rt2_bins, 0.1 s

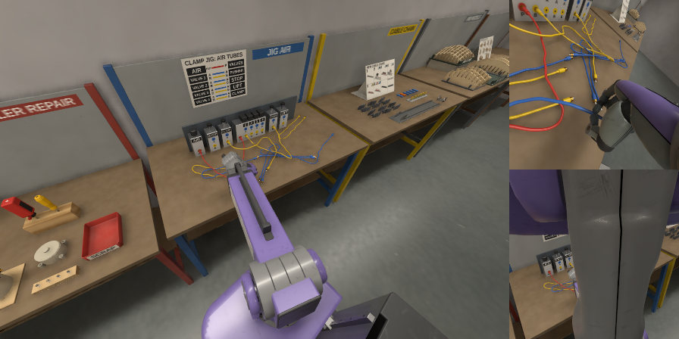R 538 -281 73, 8 6 -100, -6 -100 -7, 0, tips 18 39 103, 20 55 103, 7 33 70, -8 29 64, -17 31 57. Base. Camera 16 118 838, 51 -45 -73, -66 -75 0

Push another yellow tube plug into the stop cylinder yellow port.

0 126 137 128 128 128 108 254 128 128 128 128 128 128 128 128 128 128 128 128 128 128 128 128 128 128
